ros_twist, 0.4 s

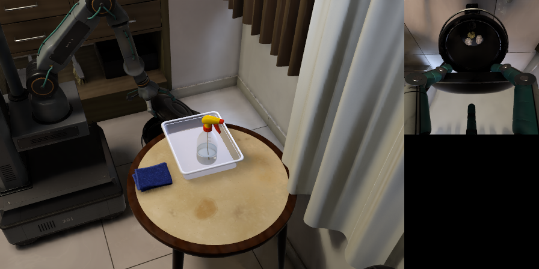R 503 -34 459, 34 -3 -94, 50 85 16, 100, tips 0 -49 146, 42 24 146, -67 38 146. Camera 131 -1451 1666, 28 67 -69, 93 -37 2

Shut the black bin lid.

twist: {linear: {x: -0.039, y: -0.001, z: -0.070}, angular: {x: -0.02, y: -0.06, z: -0.01}}
gripper: {position: 0.103}
thumb: {thumb_x: 0.000, thumb_y: 0.000, thumb_z: 0.000}
index: {index_x: 0.000, index_y: 0.000, index_z: 0.000}
middle: {middle_x: -0.007, middle_y: 0.004, middle_z: -0.003}
